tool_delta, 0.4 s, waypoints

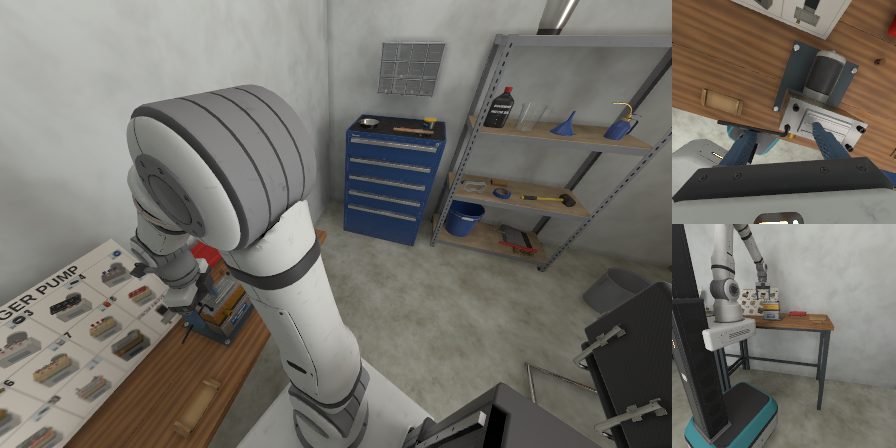R -331 526 300, 1 100 0, -8 0 100, 80. Base. Head -51 40. Camera 1496, 0 64 76, 100 0 0

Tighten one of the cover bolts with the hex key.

R529507500501500537501 B500500500
